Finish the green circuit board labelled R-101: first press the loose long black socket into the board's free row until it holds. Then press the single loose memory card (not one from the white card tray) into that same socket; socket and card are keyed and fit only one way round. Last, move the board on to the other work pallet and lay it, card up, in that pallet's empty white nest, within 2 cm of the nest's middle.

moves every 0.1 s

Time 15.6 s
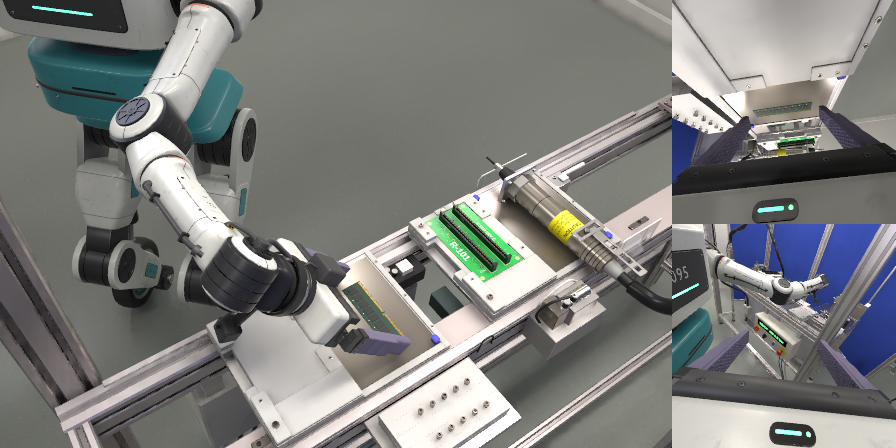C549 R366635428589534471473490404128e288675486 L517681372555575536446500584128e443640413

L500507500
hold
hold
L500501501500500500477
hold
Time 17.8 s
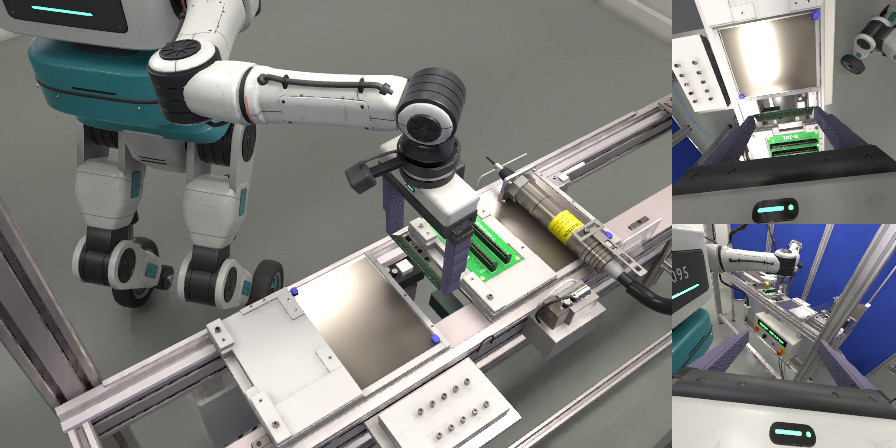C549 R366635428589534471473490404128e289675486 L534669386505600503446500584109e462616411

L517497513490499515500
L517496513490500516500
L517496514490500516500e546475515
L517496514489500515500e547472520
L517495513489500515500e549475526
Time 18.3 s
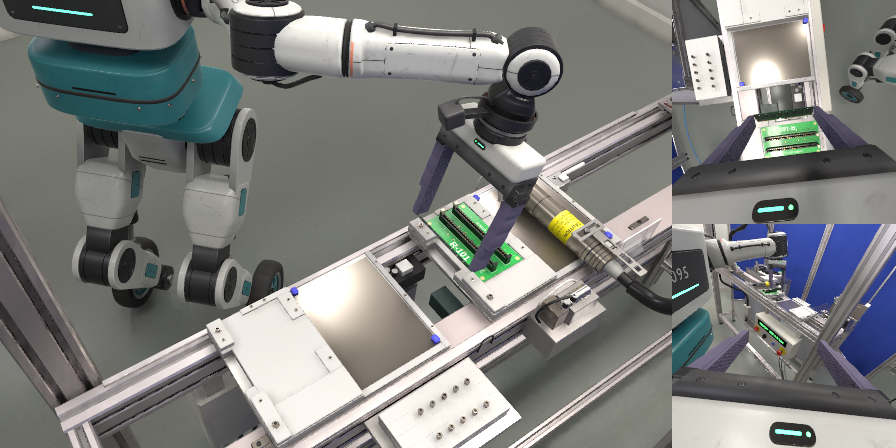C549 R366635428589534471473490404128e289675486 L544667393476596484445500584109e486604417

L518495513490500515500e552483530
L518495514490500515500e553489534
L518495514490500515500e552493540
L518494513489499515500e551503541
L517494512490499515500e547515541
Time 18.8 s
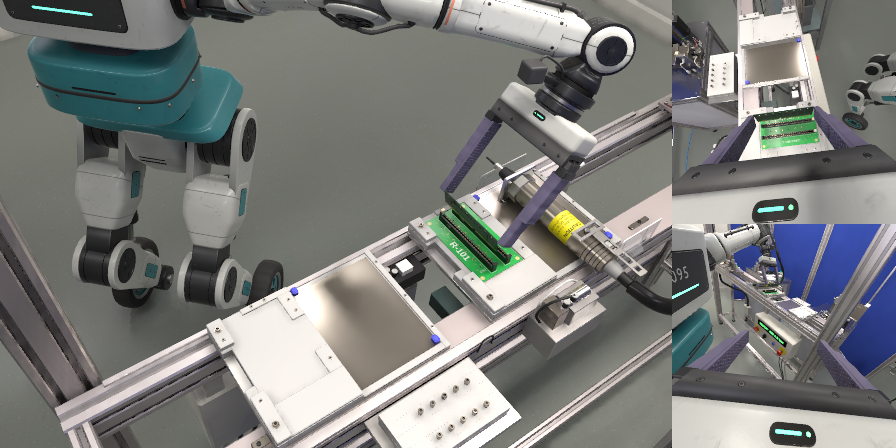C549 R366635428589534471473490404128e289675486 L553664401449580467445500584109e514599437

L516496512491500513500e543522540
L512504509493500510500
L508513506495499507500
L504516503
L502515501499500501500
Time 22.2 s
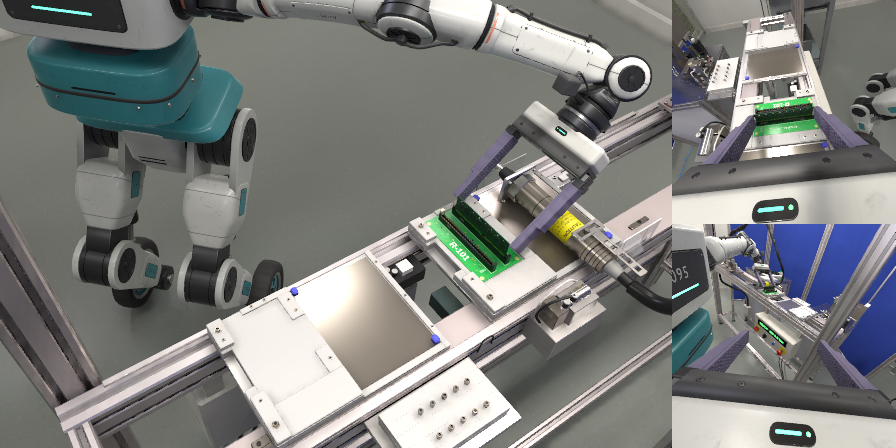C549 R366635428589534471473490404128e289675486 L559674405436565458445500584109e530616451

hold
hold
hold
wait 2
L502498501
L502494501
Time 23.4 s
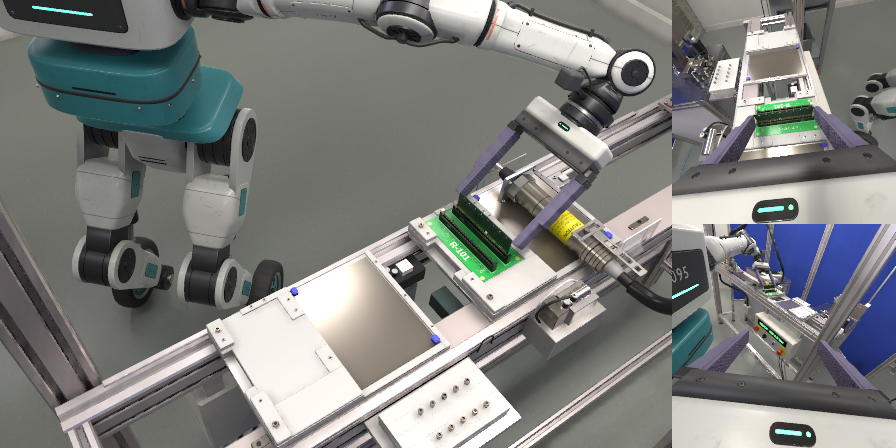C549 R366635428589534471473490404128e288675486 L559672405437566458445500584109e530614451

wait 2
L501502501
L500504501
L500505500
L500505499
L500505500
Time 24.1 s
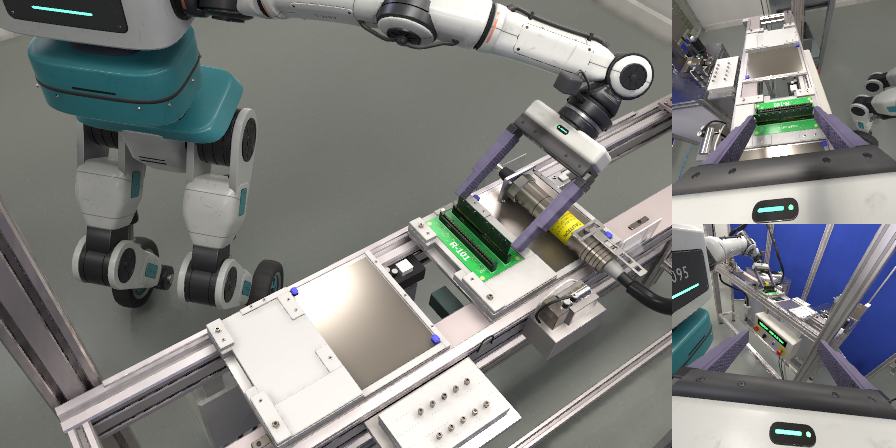C549 R366635428589534471473490404128e288675486 L559674405437566459445500584109e530615451

hold
hold
hold
L500502500
L500504500
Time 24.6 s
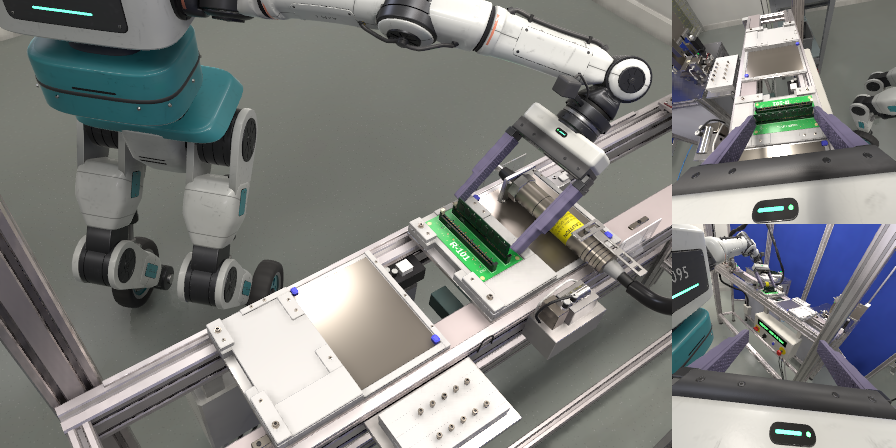C549 R366635428589534471473490404128e288675486 L559675405437566459445500584109e530616451

L500504500
L500503500
L500504500501500499500
L500505500
hold
hold
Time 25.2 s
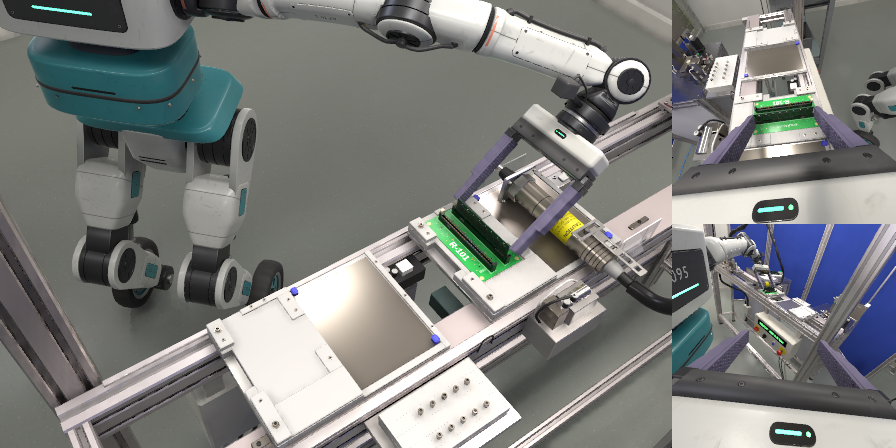C549 R366635428589534471473490404128e289675486 L559675405437565458445500584109e530616451

hold
L501502500
L501499500501500500500
hold
L500499501
hold
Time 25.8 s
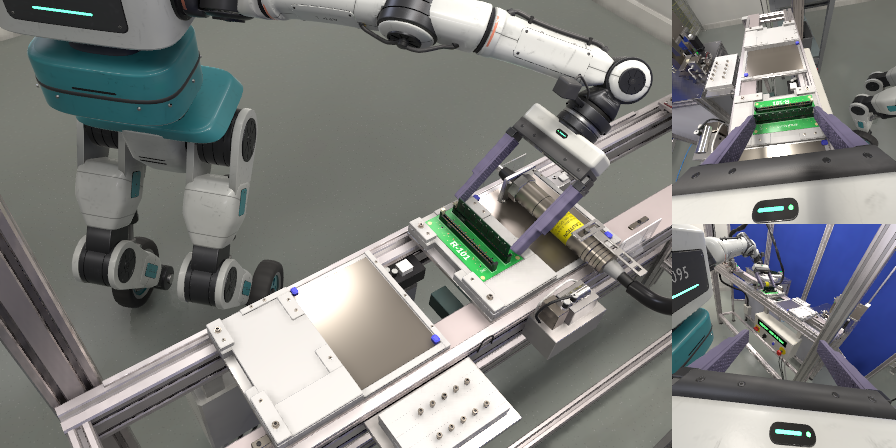C549 R366635428589534471473490404128e288675486 L559675406437566459445500584109e530616451

L500499500
hold
hold
hold
L500501499
L500501499499500500519
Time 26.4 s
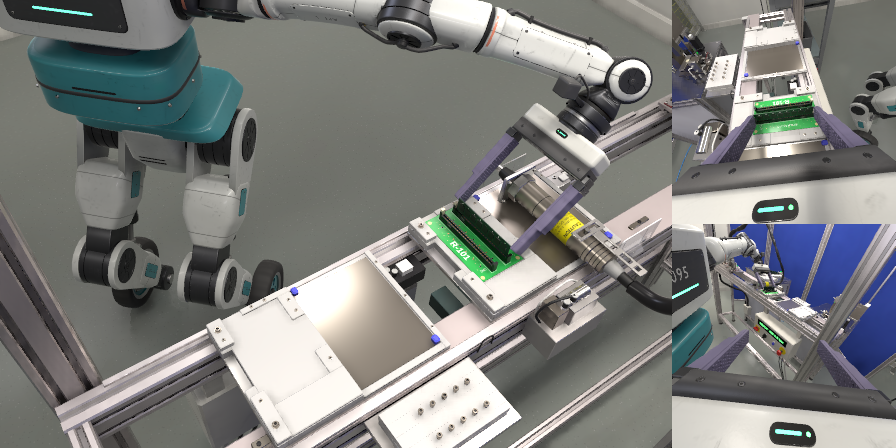C549 R366635428589534471473490404128e288675486 L559675405437566459445500584109e530616451

L500501500
hold
hold
L500498500
L500487500e501492503
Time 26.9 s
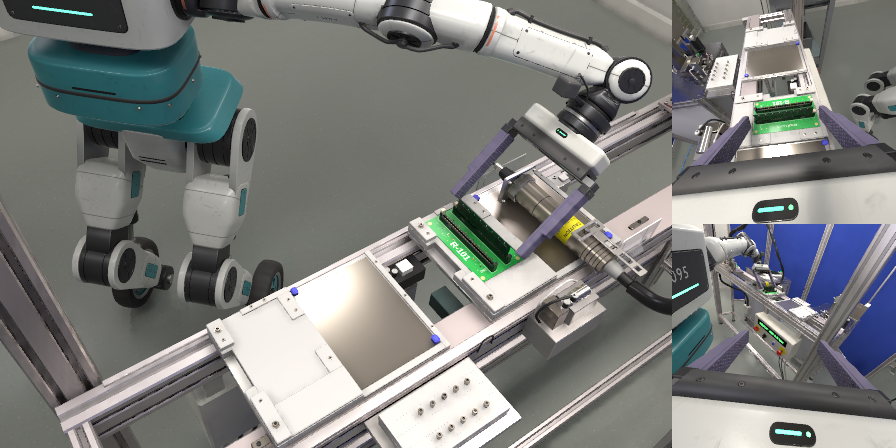C549 R366635428589534471473490404128e288675486 L559674405437565458445500584128e530616451

L499476500501500499500
L499477499504502494500
L498484498506504489500
L498492498508505486500
L498497499508506485460
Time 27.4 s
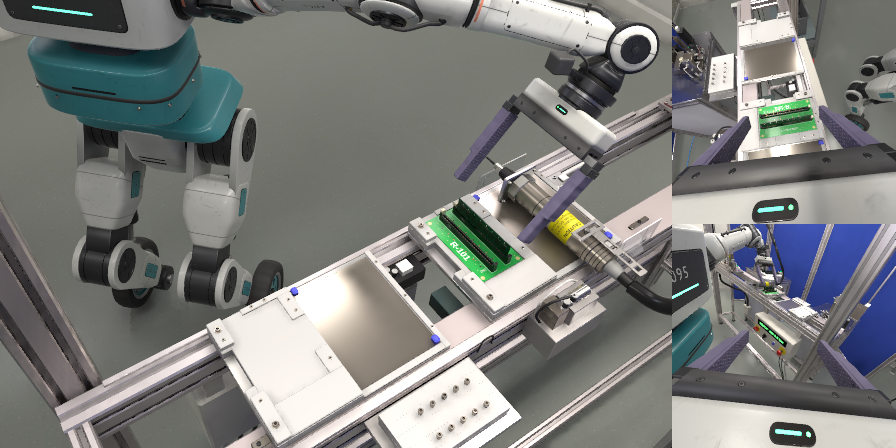C549 R366635428589534471473490404128e289675486 L559665405447579469450501587128e523604445

L499500499509506484460
L499501499509506484460
L499500499509506484460
L499499499508506485460e469488480
L499500498507507485460
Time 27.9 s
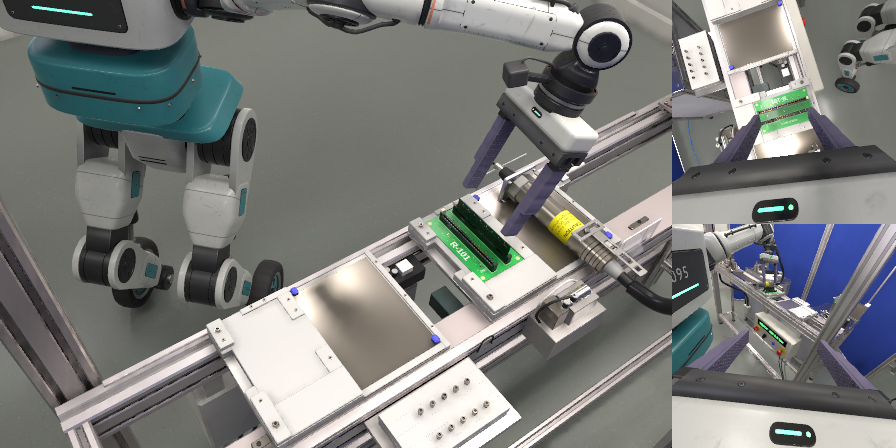C549 R366635428589534471473490404128e288675486 L558665404470595487461501592080e507596432

L499500498506508484460
L498500499505508484460
L498500499505509484472
L499500498505509485500
L499500498505509485500e464500487
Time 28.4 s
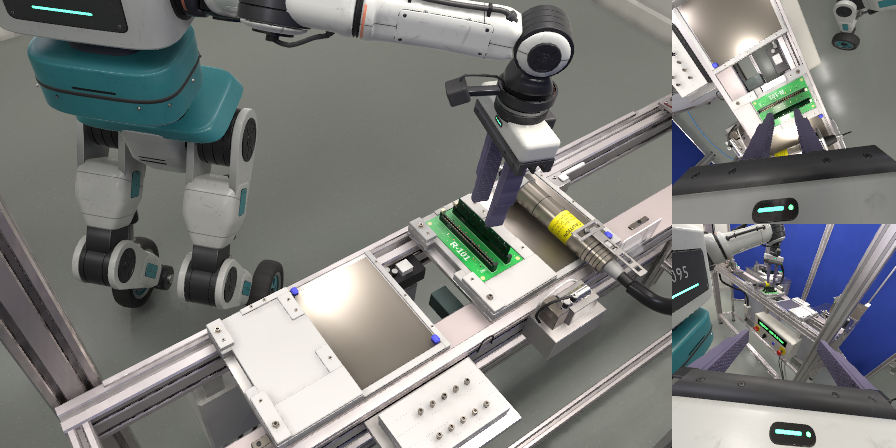C549 R366635428589534471473490404128e289675486 L557665403499600498476501597027e487594422

L499500499504509485500
L498499498503510485500
L499500498502511485500
L499500499501512486500
L498500499501512486500e467499499
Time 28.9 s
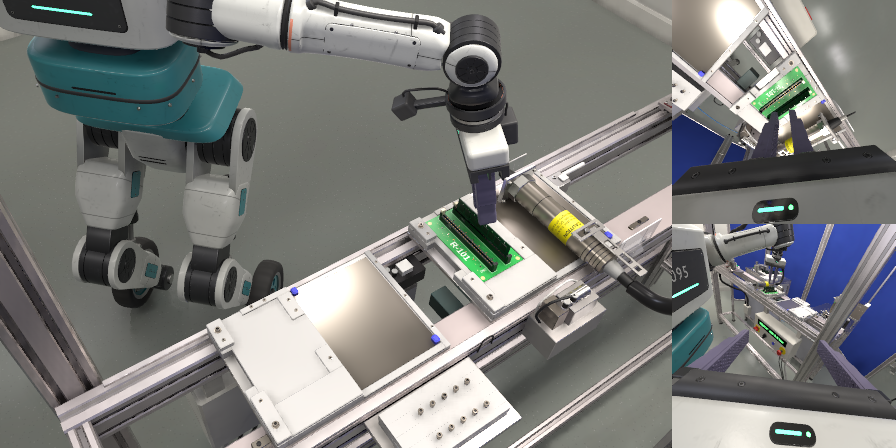C549 R366635428589534471473490404128e289675486 L557665402526596499497502600020e467595417

L498500498500512486500
L498499498500512487500
L499499498500513487500
L499500497498514488500
L499500498497514489500
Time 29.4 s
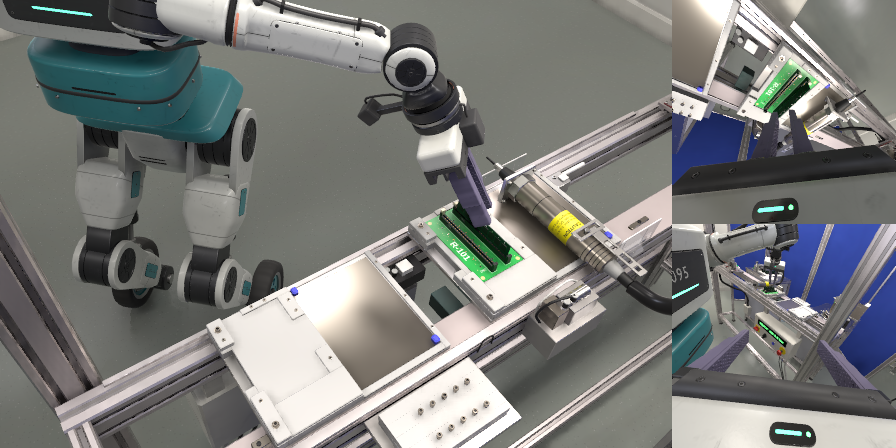C549 R366635428589534471473490404128e288675486 L556665401548587488523501597020e451594419

L498500498497515490500
L498500498497515490500
L498499498496515490500
L498500498496516491500
L499500499497516492500
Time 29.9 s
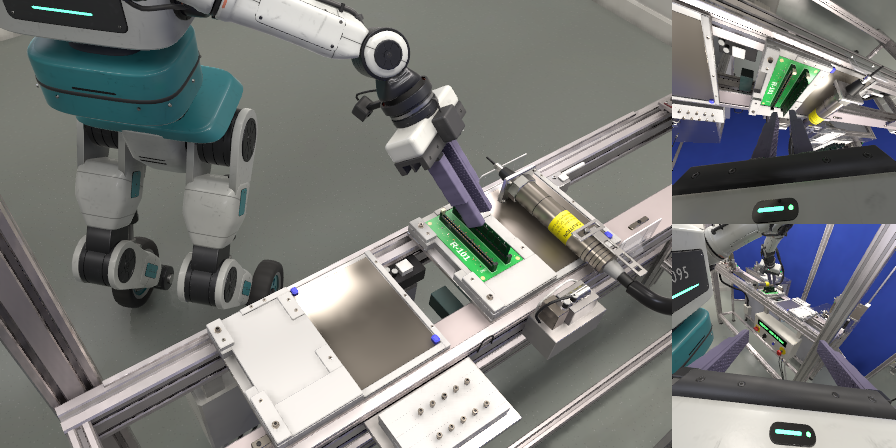C549 R366635428589534471473490404128e288675486 L555665400556576467550501587020e448584425

L499500499496516493500
L499500498496517494500
L499500498496518495500
L499499498495517495500
L499499498495516495500e523502496
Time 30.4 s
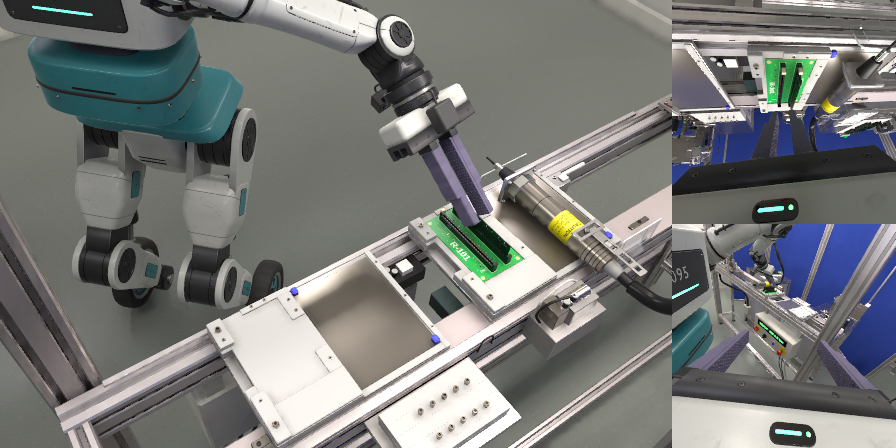C549 R366635428589534471473490404128e288675486 L554665399550567444574501567020e454585423

L499499498496514495500
L499501499497512497500
L499506499498508498500
L500510499499505499500
L499508500
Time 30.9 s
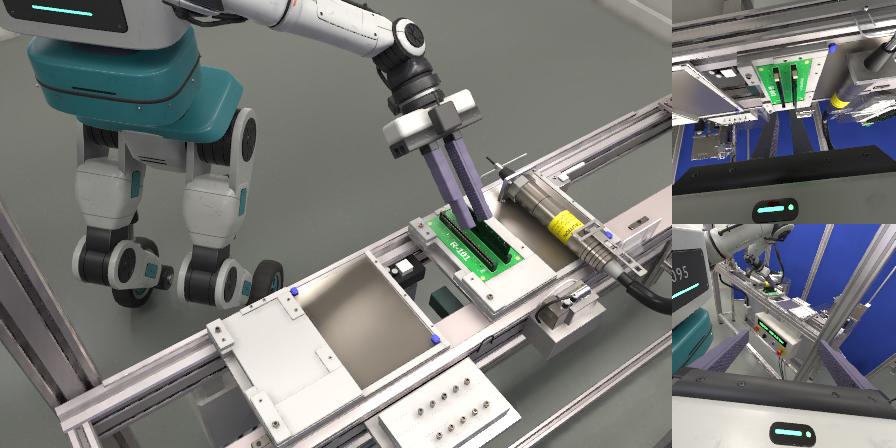C549 R366635428589534471473490404128e289675486 L554667399543562434584500555020e464587421

hold
hold
hold
L501501500
Le495516491
Le489534482
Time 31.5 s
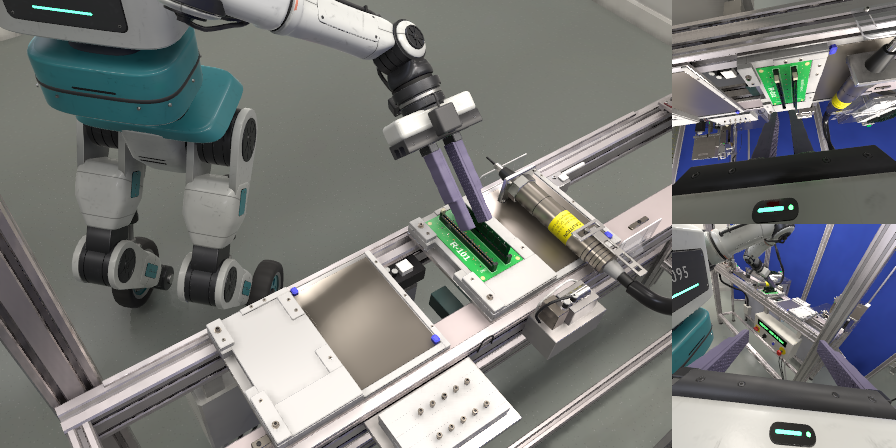C549 R366635428589534471473489404128e289675486 L554668399543562434584500554020e464590420

Le487543480
Le490545483
L500500500499500500500e493547486
L500500500e493549488
Le497550492
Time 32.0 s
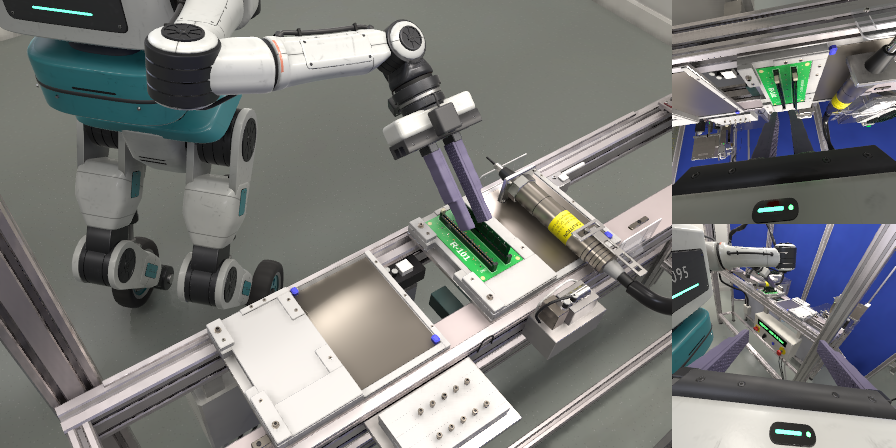C549 R366635428589534471473490404128e288675486 L554668399543562434584500554020e458615411

Le498548495
Le502549499
Le504549502
Le506547505
Le508545508
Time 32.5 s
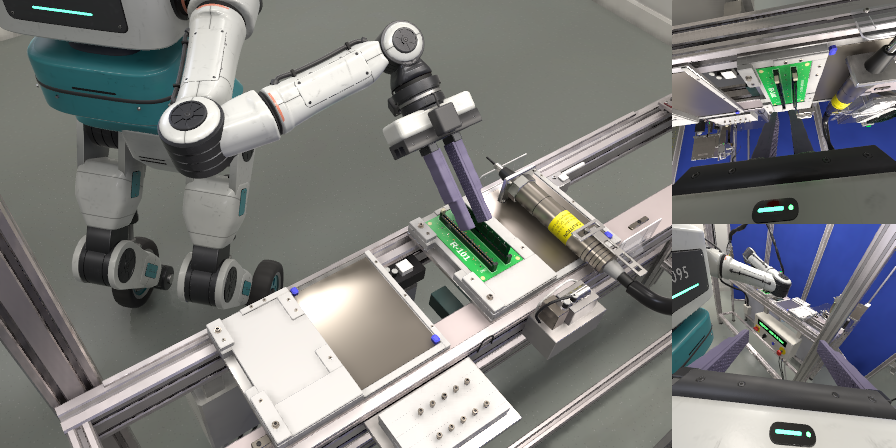C549 R366635428589534471473490404128e288675486 L554668399542562434584500554020e459641411

Le510544511
L501500500e511543513
Le513542516
Le514539518
Le516537521
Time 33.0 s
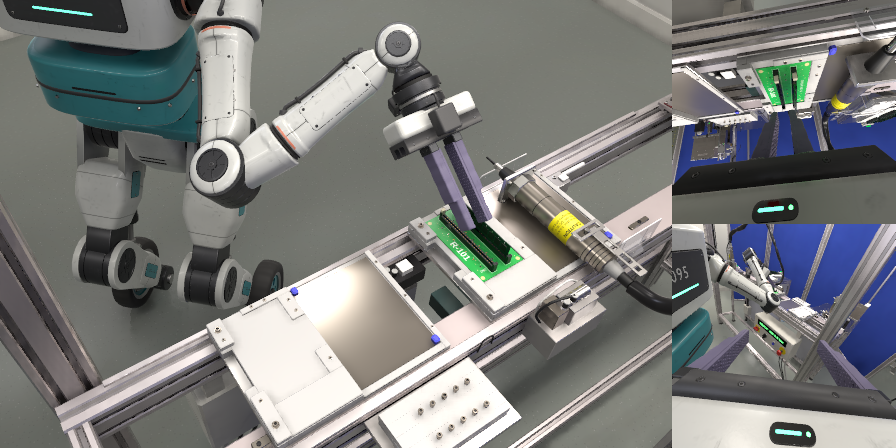C549 R366635428589534471473490404128e288675486 L554668399543562434584500554020e465664419

Le517535523
Le518533525
L500499500e519530526
L501499501e521527527
Le518522525
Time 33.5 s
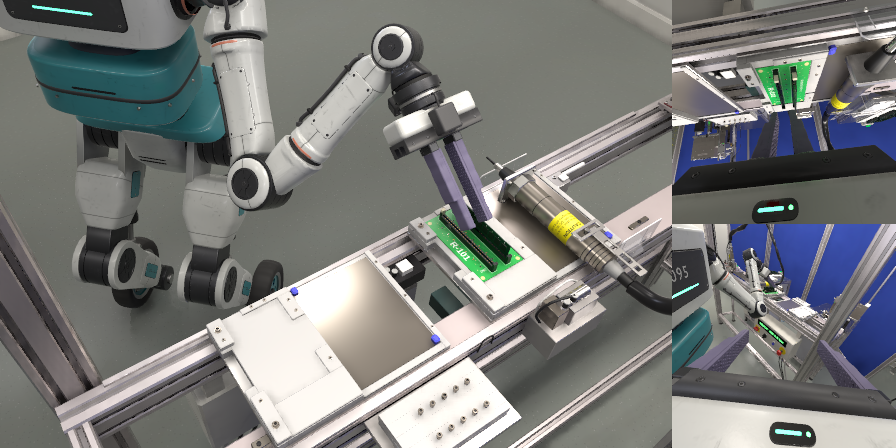C549 R366635428589534471473490404128e289675486 L554668399543562434584500554020e476682432

L500500500
hold
hold
hold
L500511499500500500493
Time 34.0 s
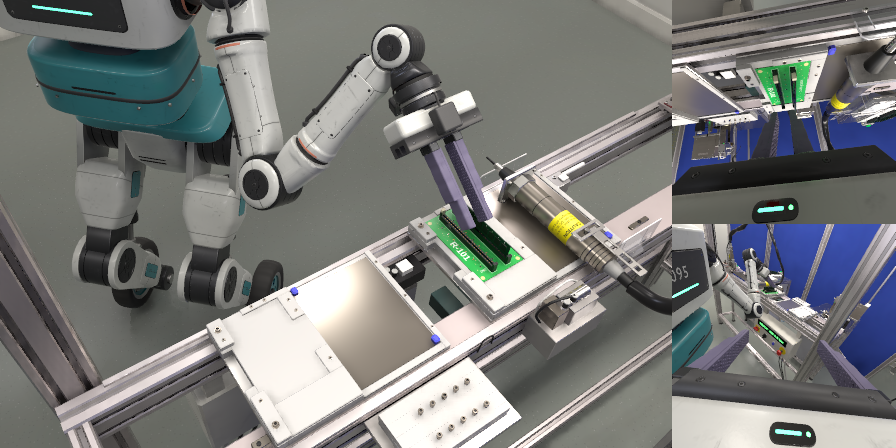C549 R366635428589534471473490404128e289675486 L554668399542562434584500554020e478684436

L500521498
L501523498500500499500
L501519500
L500511501
hold
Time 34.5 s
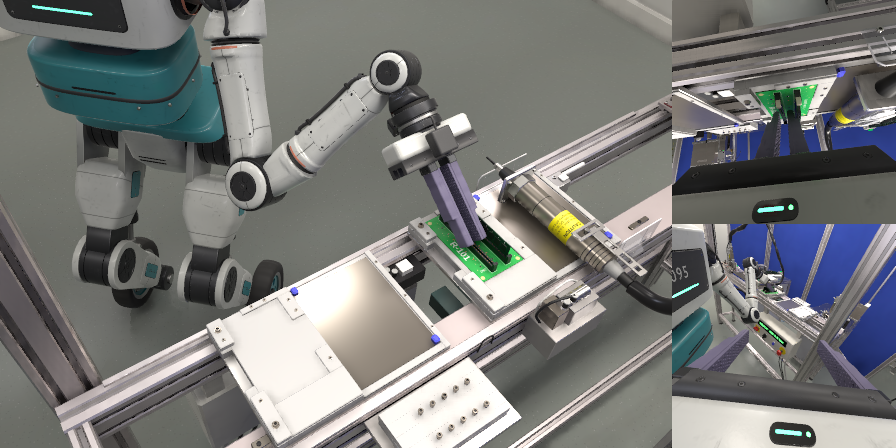C549 R366635428589534471473490404128e289675486 L554677399543561433584500554013e472689440

L500501500
L500500500500500500487
hold
L500500500
hold
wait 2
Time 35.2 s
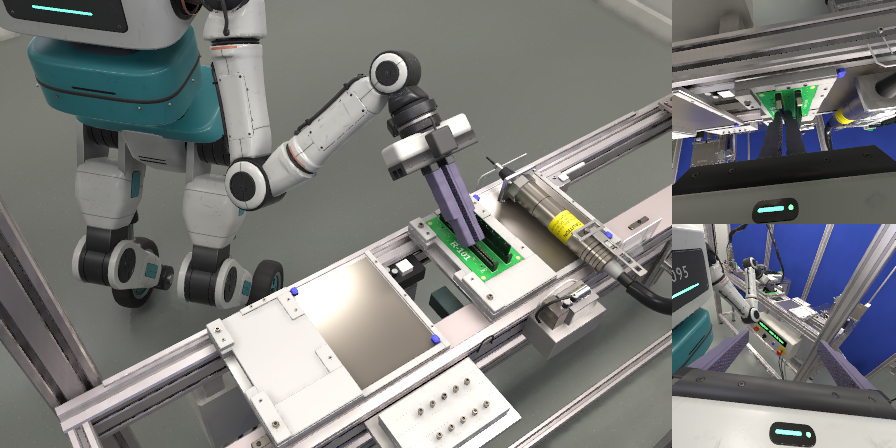C549 R366635428589534471473490404128e289675486 L554678398543561434584500554007e472689440

L500486500
L497474498
L483475489
L468483479
L459491473
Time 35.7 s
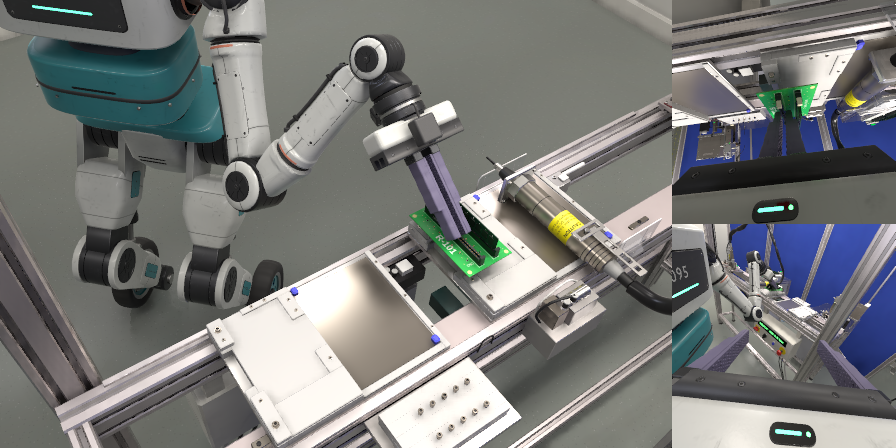C549 R366635428589534471473490404128e289675486 L547668394543561434584500554007e472686436

L456498472500500500500
L455501471
L455500470
L455500470
L455500471
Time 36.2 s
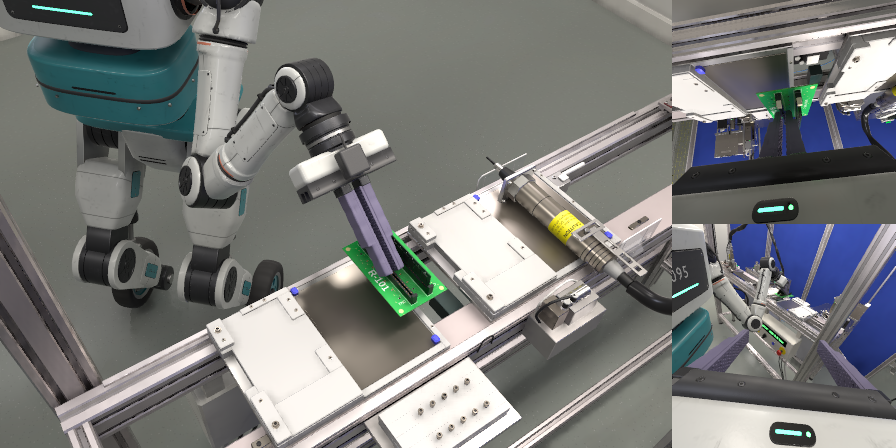C549 R366635428589534471473490404128e289675486 L520668376543562434584499555007e453687438

L455500471
L455500471
L455500471
L455500471e488500505
L457500472e496502503
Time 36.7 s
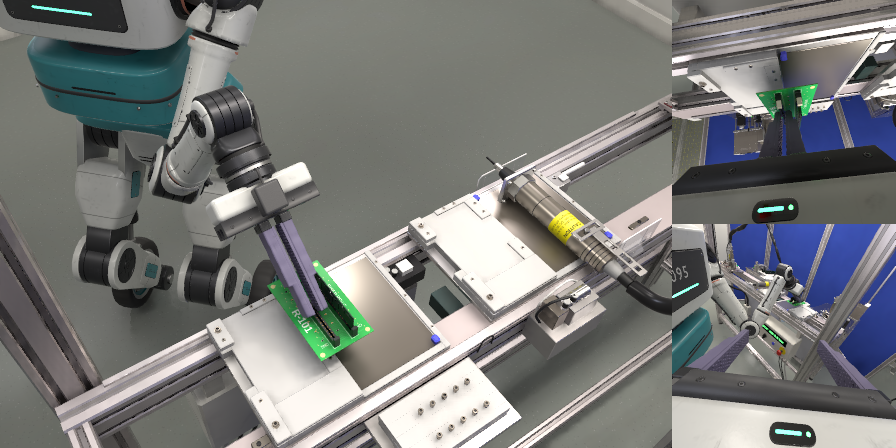C549 R366635428589534471473490404128e289675486 L495668361544562434584499555007e439686441

L462502475e503503501
L470507481e502504504
L481514488e500506508
L490516494e505509509
L497515498e513511508
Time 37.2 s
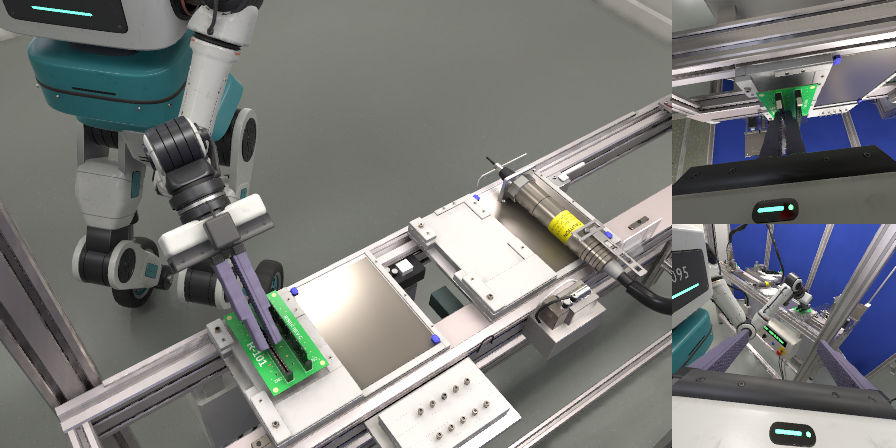C549 R366635428589534471473490404128e288675486 L484673353543561434584500554007e440689444

L501509500e511507505
Le505502502
hold
hold
L500500500
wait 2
L499501499
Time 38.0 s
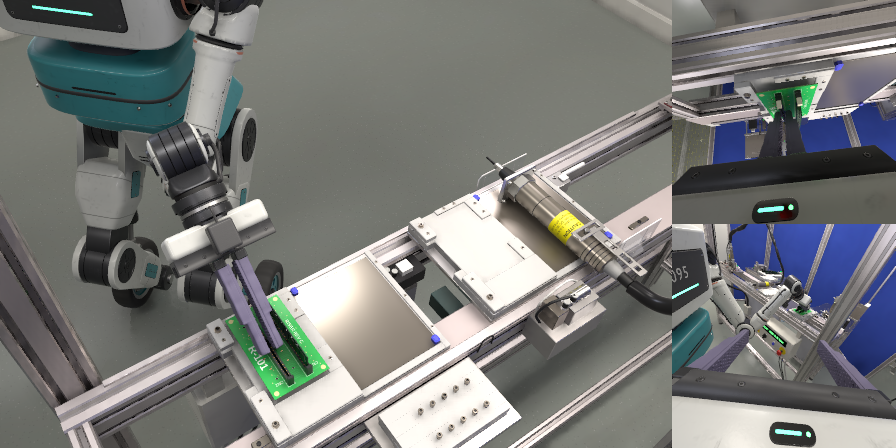C549 R366635428589534471473490404128e289675486 L484675353543561434584500554007e443691445

L499503499
L499505499
L500506500
L500505500
L500504500
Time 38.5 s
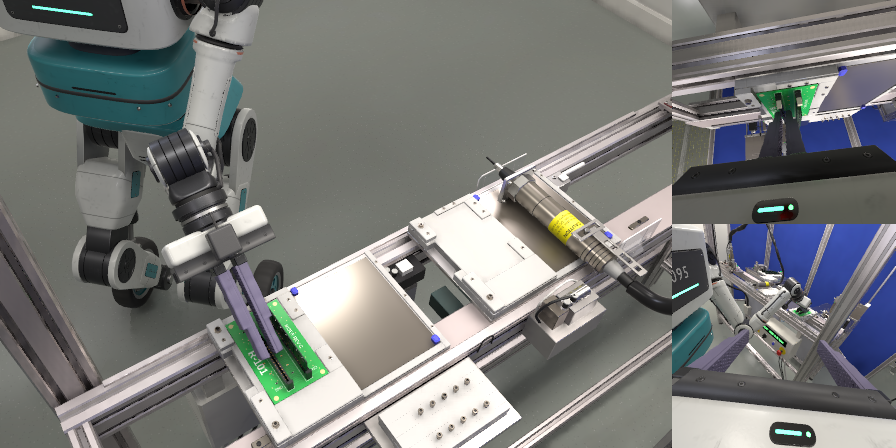C549 R366635428589534471473490404128e289675486 L484677353543561434584500554007e443691447

hold
hold
L500502500500500500514
L500502500500500500506
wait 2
L500498500
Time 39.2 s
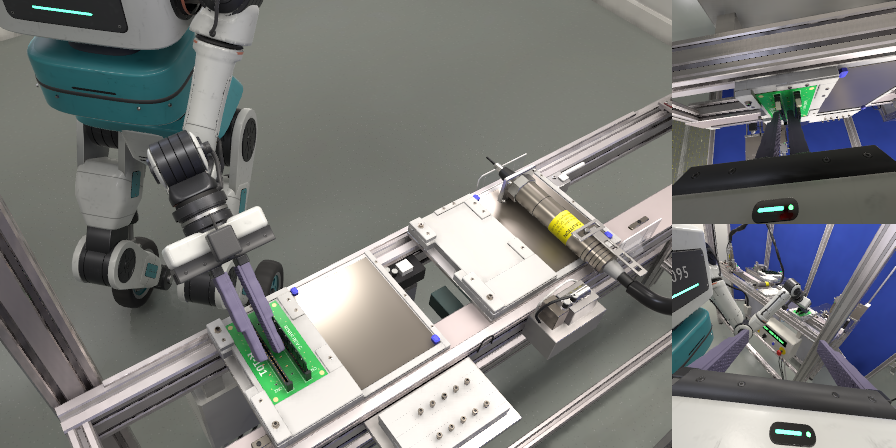C549 R366635428589534471473490404128e289675486 L484678353543561434584500554013e443692447

L500487500
L500473500500500500537
L498463503
L496458507
L493462510
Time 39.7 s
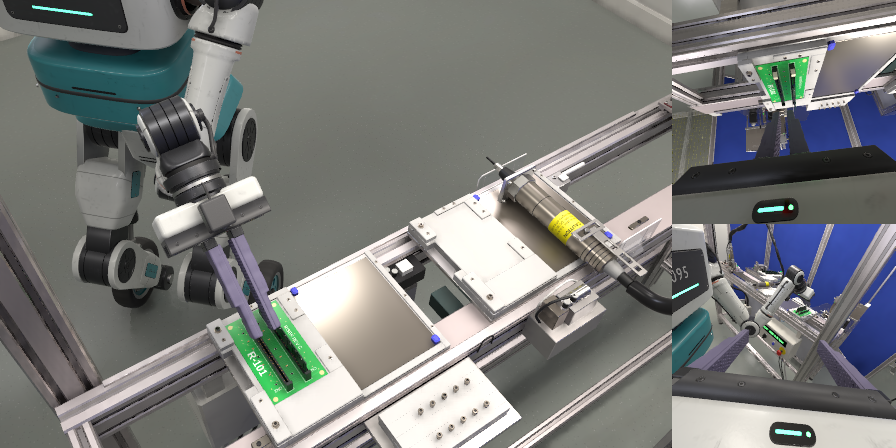C549 R366635428589534471473490404128e288675486 L483666354543561434584500554013e442685438

L492469513
L492477512
L494483509
L497491504
L499497501
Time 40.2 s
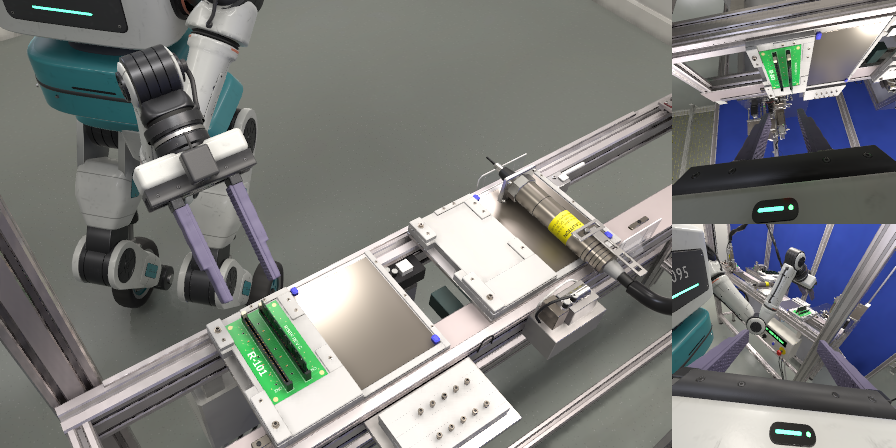C549 R366635428589534471473490404128e289675486 L479651359543561434584500554050e440679433

hold
hold
hold
hold
hold
